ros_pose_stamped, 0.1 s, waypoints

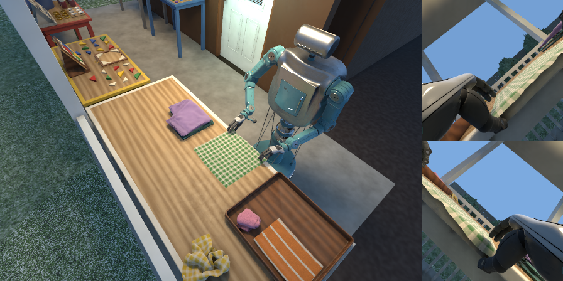R 465 -151 798, 71 11 -70, 69 11 72, 52, tips 15 14 125, 21 80 126, 4 81 125. L 463 156 809, 71 -11 -70, -69 10 -72, 52, tips 15 -13 125, 21 -80 125, 4 -80 125. Base. Camera 1256 581 1970, -41 -49 -77, -80 60 4
right_pose: {position: {x: 0.4650, y: -0.1511, z: 0.7982}, orientation: {x: 0.599, y: 0.700, z: 0.294, w: 0.254}}
right_gripper: {position: 0.0520}
right_thumb: {thumb_x: 0.0153, thumb_y: 0.0136, thumb_z: 0.1246}
right_index: {index_x: 0.0212, index_y: 0.0805, index_z: 0.1256}
right_middle: {middle_x: 0.0038, middle_y: 0.0808, middle_z: 0.1252}
left_pose: {position: {x: 0.4625, y: 0.1556, z: 0.8086}, orientation: {x: -0.600, y: 0.699, z: -0.296, w: 0.252}}
left_gripper: {position: 0.0521}
left_thumb: {thumb_x: 0.0148, thumb_y: -0.0129, thumb_z: 0.1247}
left_index: {index_x: 0.0212, index_y: -0.0799, index_z: 0.1254}
left_middle: {middle_x: 0.0040, middle_y: -0.0801, middle_z: 0.1253}
base: {forward: 0.0000, left: 0.0000, turn_left: 0.000}

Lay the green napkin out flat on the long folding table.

right_pose: {position: {x: 0.4620, y: -0.1521, z: 0.8042}, orientation: {x: 0.599, y: 0.700, z: 0.295, w: 0.253}}
right_gripper: {position: 0.0325}
right_thumb: {thumb_x: 0.0153, thumb_y: 0.0256, thumb_z: 0.1246}
right_index: {index_x: 0.0212, index_y: 0.0695, index_z: 0.1256}
right_middle: {middle_x: 0.0038, middle_y: 0.0698, middle_z: 0.1252}
left_pose: {position: {x: 0.4596, y: 0.1565, z: 0.8116}, orientation: {x: -0.602, y: 0.695, z: -0.297, w: 0.256}}
left_gripper: {position: 0.0327}
left_thumb: {thumb_x: 0.0148, thumb_y: -0.0249, thumb_z: 0.1247}
left_index: {index_x: 0.0212, index_y: -0.0689, index_z: 0.1254}
left_middle: {middle_x: 0.0040, middle_y: -0.0691, middle_z: 0.1253}
base: {forward: -0.0004, left: -0.0001, turn_left: 0.000}
